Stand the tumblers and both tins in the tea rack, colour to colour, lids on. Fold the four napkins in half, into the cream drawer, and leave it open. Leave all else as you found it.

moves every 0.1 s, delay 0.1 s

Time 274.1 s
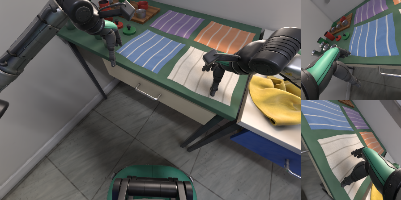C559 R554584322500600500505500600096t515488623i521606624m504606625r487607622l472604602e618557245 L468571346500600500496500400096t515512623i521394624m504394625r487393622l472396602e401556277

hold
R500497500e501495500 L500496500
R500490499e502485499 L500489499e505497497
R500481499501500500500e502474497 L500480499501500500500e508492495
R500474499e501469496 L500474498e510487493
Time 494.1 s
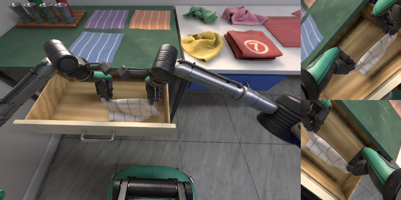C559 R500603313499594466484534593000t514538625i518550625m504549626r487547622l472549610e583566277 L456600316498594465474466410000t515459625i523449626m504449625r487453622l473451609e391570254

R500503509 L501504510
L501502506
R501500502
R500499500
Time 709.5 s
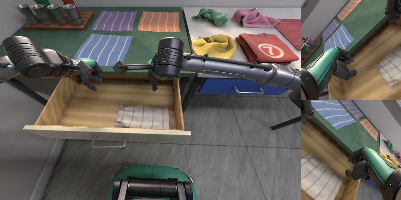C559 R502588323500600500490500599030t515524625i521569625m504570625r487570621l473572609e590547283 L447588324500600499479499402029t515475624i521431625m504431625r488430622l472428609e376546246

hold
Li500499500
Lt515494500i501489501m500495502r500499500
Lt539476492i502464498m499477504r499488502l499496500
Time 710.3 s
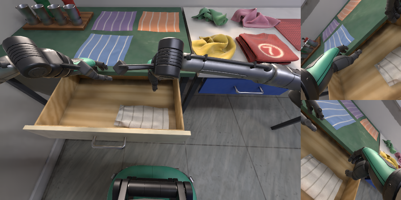C559 R503588323500600500490500599030t515524625i521569625m504570625r487570621l473572609e590547282 L447588324500600499479499402043t571423595i526367607m504362616r484380617l465401603e376546246

Lt489483486i501493493m500491491r499486487l498485488
Lt494496498i500495495m500493493r500497496l499494493
Ri500501500
Rt515506500i500511501m500505501
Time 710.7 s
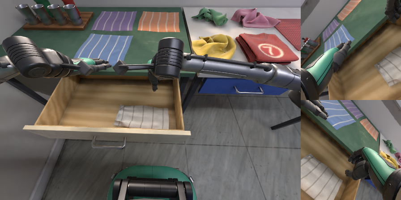C559 R503588323500600500490500599030t515524625i521569625m504570625r487570621l473572609e590547282 L447588324500600499479499402029t556396574i527357597m504348603r482356598l460378586e376546246

Rt539524492i502536497m500526504r499513502l498504500 Lm500499499
Rt549543477i504560482m500558495r497539499l494518497
Rt534556462i505555474m500569479r496554490l491532490
Rt501557457i503533478m500548478r496556474l491540481
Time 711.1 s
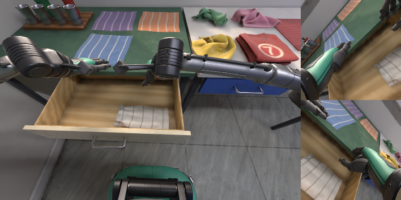C559 R503588323500600500490500599047t569566603i525629611m504628621r484610621l467591606e590547282 L447588324500600499479499402029t556396574i527357597m504347602r482356598l460378585e376546246

Rt486539470i502514487m500524482l494530481
Rt488517487i501506494m500509491
Rt493504499r500504496l499506493
R501499500 L501499501
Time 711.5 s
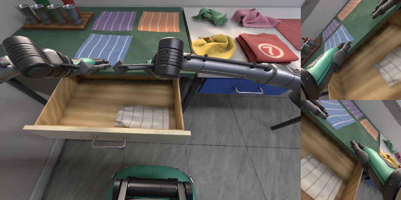C559 R503588323500600500490500599030t558604573i527644597m504652603r482644598l461621588e590547282 L447588324500600499479499402029t556396574i527357597m504347602r482356598l460378585e376546246

R504498504501500500500 L505498504501500500500
R508496509502500500500t501500500 L510497509502500500500
R514495515503500500500t501500500 L515496514503500500500
R518495519503500500500t499500500 L518495518504500500500
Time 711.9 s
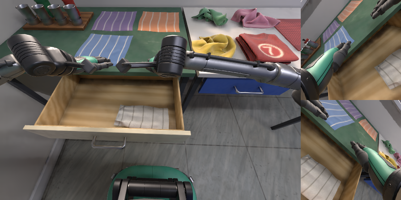C559 R505587325500600501490499599030t557603575i527644597m504653602r482644598l460623585e591547282 L450587326500600501479500402029t556396574i527357597m504347602r482356598l460378585e377548248

R523495523504500500500 L524495524505500500500
R526493526505500500500 L529494530506499500500
R528492531506500500500 L532492533506499499500
R527493536506499500500e514493491 L532492533506499499500
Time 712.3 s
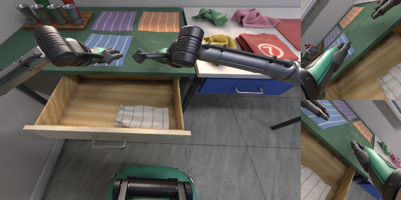C559 R514585335500600507490493599030t555604575i527644597m504653602r482644598l460623585e597545278 L460585337500600507480507402029t556396574i527357597m504347602r482356598l460378585e386558259

R524496539506500500500e509494495 L530494535506500500500
R520500540505500500500e503497499 L527498539506500500500
R515505541505500500500e497502502 L522502544505500500500
R512508543504500500500e492503505 L518505547505500500500
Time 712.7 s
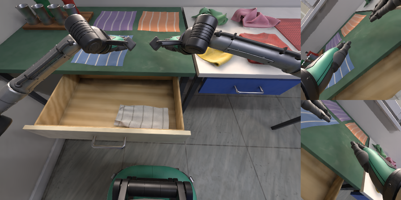C559 R523584351500599514489486598030t555604575i527644597m504653602r482644598l460623585e600543276 L472583352500599514480514403029t556396574i527357597m504347602r482356598l460378585e399563271

R510509543504500500500e488503508 L514506549505500499500
R510508544504500500500e486503509 L511509549504500499500
R510506545504500500500e485502510 L510508549504500499500
R511506545504500500500e483502511 L512507548505500500500
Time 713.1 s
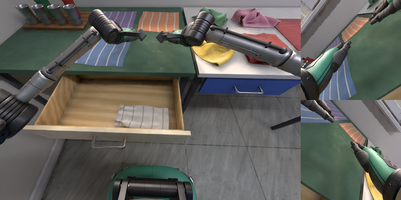C559 R528587369501598519489482598030t555604575i527644597m504653602r482644598l460623585e596544279 L478586372501598518480518404029t556396574i527357597m504347602r482356598l460378585e411564280

R512507544504500500500e482503511 L513506548505500500500
R511507543504500500500e479502511 L514505548505499500500
R510509542504501500500e475503512 L513508547504499499500
R508512541504501500500e471503512 L512512545504500499500
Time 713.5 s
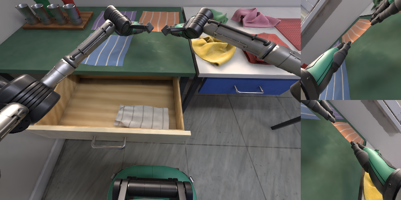C559 R533590387501597523488478597030t555604575i527644597m504653602r482644598l460623585e589545283 L483589391500597523480522405029t556396574i527357597m504347602r482356598l460378585e425561288

R506516536 L507518540
R504517529502500500500 L503520533
R501517521 L500519523
R499514516 L499514516
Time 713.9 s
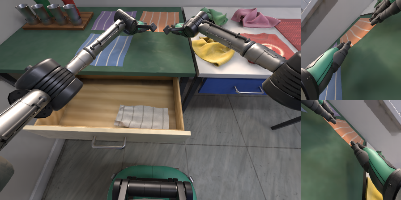C559 R536596400501597525489476596030t555604575i527644597m504653602r482644598l460623585e577546288 L487596406501597524480524405029t556396574i527357597m504347602r482356598l460378585e442554294

R499510511 L498509509502499500500
R500506506 L498505505
L499503502
hold
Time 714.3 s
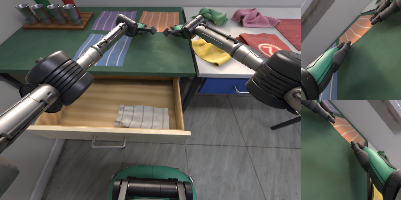C559 R536600404501597525489475596030t555604575i527644597m504653602r482644598l460623585e569547290 L486600409501597525481525405029t556396574i527357597m504347602r482356598l460378585e451550295

hold
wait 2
R500500500 L499500500
R500501500 L499501500
L500501500
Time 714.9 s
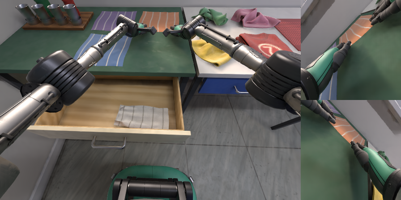C559 R536600405501597526489475596030t555604575i527644597m504653602r482644598l460623585e568547290 L486600409501597526481526405029t556396574i527357597m504347602r482356598l460378585e452550295

R499502500 L500501500
L500501500
R500502499 L500501499
R500501499 L500501499
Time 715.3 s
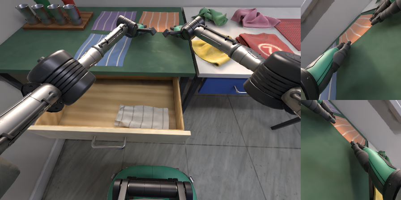C559 R536601405501597526489475596030t555604575i527644597m504653602r482644598l460623585e568548290 L486600410501597526481526405029t556396574i527357597m504347602r482356598l460378585e452550295

R500502499 L500502500
R500501500 L500502500
R500502500 L501501500
R500501500 L500501499
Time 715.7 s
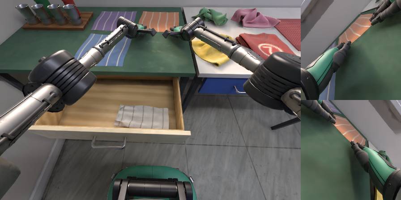C559 R536602404501597526489475596030t555604575i527644597m504653602r482644598l460623585e568548290 L486601410501597526481526405029t556396574i527357597m504347602r482356598l460378585e453550295

hold
Rm501500500
L500500500
hold
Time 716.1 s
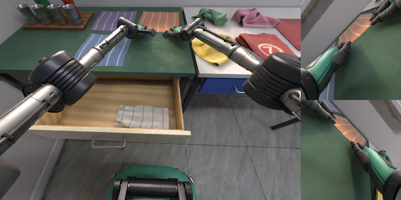C559 R536602405501597526489475596030t555604575i527644597m504653602r482644598l460623585e567548290 L486602409501597526481526405029t556396574i527357597m504347602r482356598l460378585e453550295

hold
hold
R500500500 L500500500
R500501500 L500501500
R500502500 L500502500
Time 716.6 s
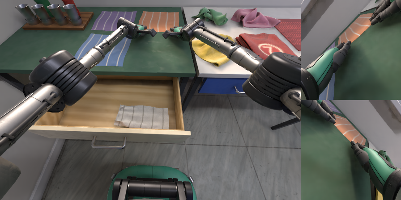C559 R536602405501597526489475596030t555604575i527644597m504654602r482644598l460623585e567548290 L486602410501597526481526405029t556396574i527357597m504347602r482356598l460378585e453550295

R500503499 L500502500
R500503499 L500502500
L500503500
Rm500498502
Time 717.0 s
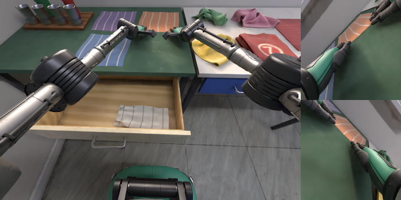C559 R536603405501597526489474596031t555604575i527644596m504655600r482644598l460623585e567549290 L486603410501597526481526405030t556396574i527357597m504346601r482356598l460378585e454549295

R500502500i499499500m500498503 L500503499m500501501
Rm500497503
Ri500499499m500497504
Ri500499499 L499502500i501501501m501502503
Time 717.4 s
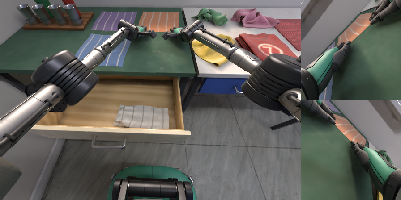C559 R536603405501596527489474596031t555604575i526644597m504655601r482644598l460623585e567549290 L487603410501596527481526405031t556396574i526356596m504345600r482356598l460378585e454550295

Ri500499499m501497503 Lm501503503
Ri500499498m501497503 Lm501503504
R500502498i500500497 L500502498m500503504
R500502494i500501495 L500501494m500504504
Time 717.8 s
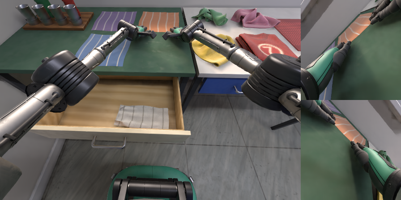C559 R536603405501596527489473596031t555604575i527643596m504654601r482644598l460623585e567549290 L487603410501596527481527406031t556396574i527356596m504345600r482356598l460378585e454550295

R500502488m501496504 L499502487i501501502
R500501481498500500500i500502499 L499501480498501500500
R500500473i500499504m500495506 L498501472497501500500i500502502m501504504
R499501466497500500500i500501501 L498501465i500501501m501505505
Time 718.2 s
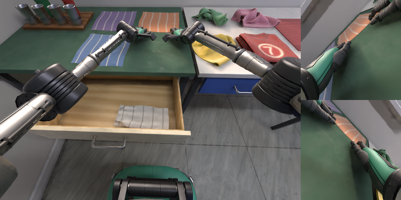C559 R535603400501597526489474596032t555604575i527645593m505655600r482645597l460623585e573550288 L486603404501596527480526406030t556396574i528356597m504345600r482356598l460378585e445557293

R499501463i500498503m500494507 L498501461497500500500i499500500
R499501461497500500500 L498502459497500500500i499500500m500505506
R499501461m500493507 L498502460496500500500
R499502461496500501500m500493508 L498502460i500499499
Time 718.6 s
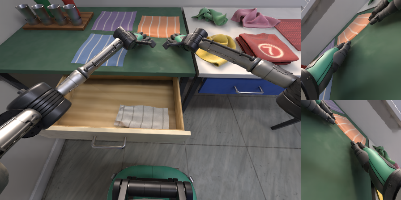C559 R535603385501597525489475596031t555604575i527644596m504655600r482645598l460623585e587552282 L486603389501597525480525405030t556396574i527356597m504345600r482355598l460378585e430566287

R499502461 L498502460496500501500i501500500m500506507
R499502461496500500500 L498502459i500501501m500507508
R499502461m500492509 L499502459i500501500
R499502461496499500500m500491509 L498502460496500500500i500501500m501508509
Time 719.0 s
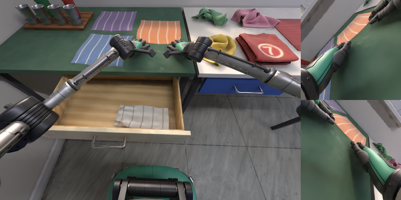C559 R534603370501597523489477597031t555604575i527643596m504655600r482645598l460623585e596553276 L485602374501597523480523405031t556396574i527356597m504345600r482355597l460378585e420572280

R499502461 L498502460
R499503461496500500500m501491510 L498503460496500501500m501509510
R498503460m501491509 L499503459496500501500
R498502460496500500500m501490510 L499502459
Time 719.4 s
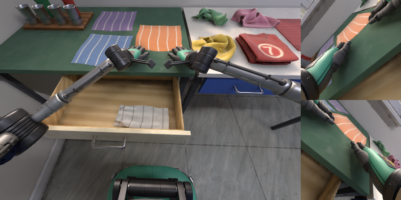C559 R534602355500598521489479597031t555604575i527643596m504655600r482645598l460623585e604554269 L484602358501598522480522404031t556396574i527357596m505344599r482355597l460378585e413575273

R499502461496500500500m501490511 L498502459496500500500m500510511
R499503461496500499500m501490511 L498503459495500500500m500511511
R499503463496500499500m501489511 L498503462
R499503467496500500500 L499503466m501511512
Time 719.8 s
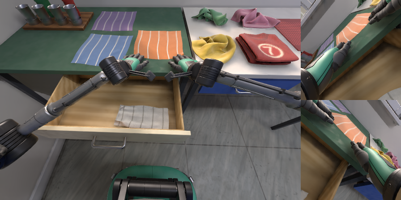C559 R533602340501598520489480597031t555604575i527643596m504655600r482645598l460623585e609554263 L483602343502598520481520404030t556396574i527357596m504345600r482355598l460378585e407577266

R499503475496500500500m501488512 L499503474496500501500m501512512
R500503482 L499504481
R500503489 L500504488
R500504494m500488512 Lm501512512
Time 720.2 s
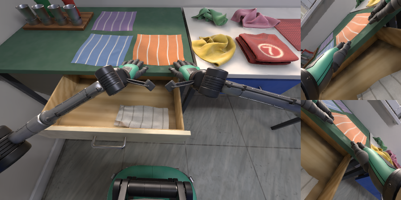C559 R533601332501598519489481598031t555604575i527643596m505655600r482645598l460623585e612554259 L483601334501598519481519404030t556396574i527357596m504345600r482355598l460378585e404578262

Rm500487513 Lm501513513
hold
Lm501514514
R500504497 L500504497
R500504494m500486514 L500504493
R499504490 L499504489m501515514
R499504484m501486514 L499504484m501515514
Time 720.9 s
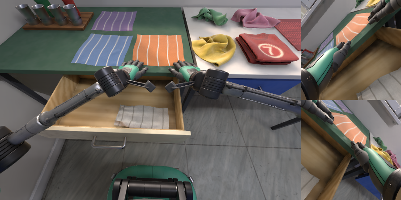C559 R533601331501598519489481598031t555604575i527643596m504654601r482645598l460623585e612554259 L483601333501598519481519404030t556396574i527357596m504345601r482355598l460378585e403578262

R500505480 L499504481
R500505478m501485514 L500505478m501514514
R499505478m501485514 L500504478
R500505478 L499504478
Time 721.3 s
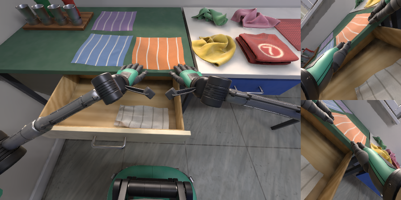C559 R532601324501598519489481598030t555604575i527643596m504654601r482645598l460623585e614555256 L483601326501598519481519404030t556396574i527357596m504346601r482355598l460378585e401578258

R500505479496500500500m501485514 L499504480m501515514
R500505484 L500504483
R500505489 L500504488
L500504493m501514513
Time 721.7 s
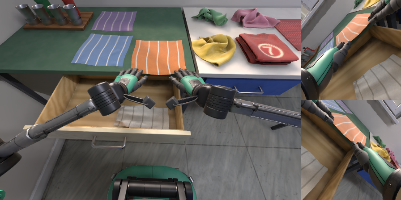C559 R532601318500598519489481598030t555604575i527643596m504654601r482645598l460623585e615555253 L483601319501598519481519404029t556396574i527357596m504347602r482355598l460378585e399578256

hold
Rm501484515
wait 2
R499501496 L500501497m501514512
R499497496497500500500e500495503 L500497498e499496505
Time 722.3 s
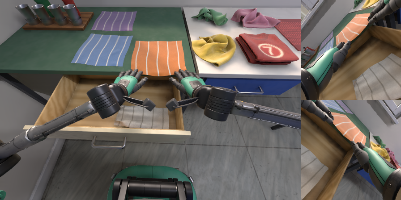C559 R532601317501598519489481598030t555604575i527643596m504654601r482645598l460623585e615555253 L482601318501598519481518404029t556396574i527357596m504347602r482355598l460378585e399578255

R499492498499500500500m501484515 L500493500500501501500
R499490501503500499500 L500491503503500501500
R499489505507500499500m500492507 L501489507508500500500m500501501
R498488508512499499500m499505496 L501488509512500499500m500490491
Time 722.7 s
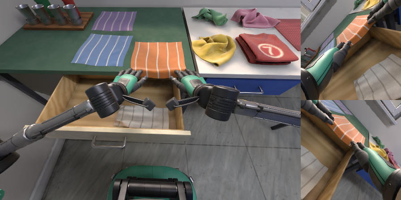C559 R532598317501598521489480597024t555604575i527643596m505641614r482645598l460623585e616553254 L482598319500598520480520404023t556396574i527357596m505360614r482355598l460378585e399577257

R498488509514499500500m499513488 L500489509515501500500m499488489
R498488510516499499500m499512488 L500490510516501500500m499491491
R499489511516500499500 L501490511516501500500m500496497
R499491511516500499500m500503497 L501490512516500500500m500498499
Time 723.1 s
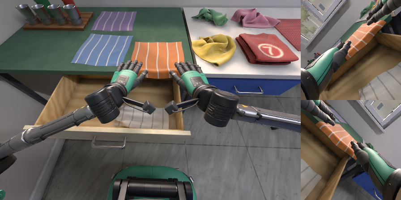C559 R531593321502592538487462592029t555604575i527643596m504650605r482645598l460623585e616554253 L483593323501592539480538410029t556396574i527357596m504348603r482355598l460378585e398577255

R499491511516500499500 L500489512516500500500
R498491510516499499500 L500490511516500499500
R498491508514499500500e499503500 L501492508514501499500
R499493506511500500500e499501501 L501493506511501500500m500500499
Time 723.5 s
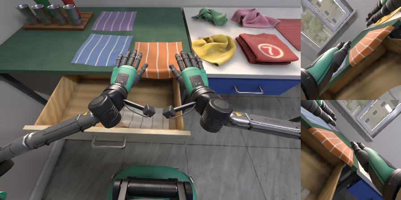C559 R531589326503581558486443581030t555604575i527643596m504654602r482645598l460623585e615557252 L483589329502582558480557420030t556396574i527357596m504346602r482355598l460378585e397578253

R500494505508500500500 L500495506508500500500
R500496504506500499500 L500496505506500500500m500500499
L500498502
R500499500501500500500
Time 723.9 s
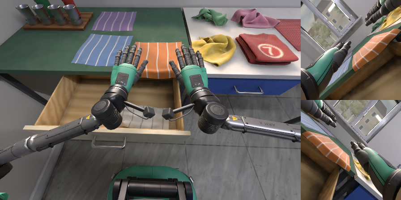C559 R530586329503574568486433573030t555604575i527643596m504653602r482645598l460623585e614558252 L483586332502574568479567428029t556396574i527357596m504347601r482355598l460378585e397578252

hold
hold
hold
Lt503502501i499501502m500500501
Lt518518511i498505507m500506507r500502502
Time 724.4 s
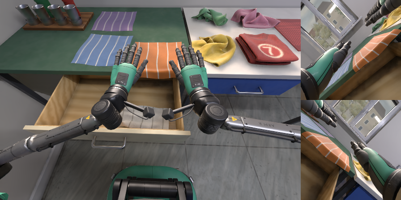C559 R530586329503573568486433572030t555604575i527643596m504653602r482645598l460623585e614558252 L483586332502573568479567429030t556396574i527357596m504347601r482355598l460378585e397578251

Lt521547530i496520519m500520516r502511510l502502503
Lt499574543i496528522m500532519r503517515l506509511
Lt456588539i497528518m500536515r504524516l510516515
L500500500t444569520m499525508r503525513l509516513
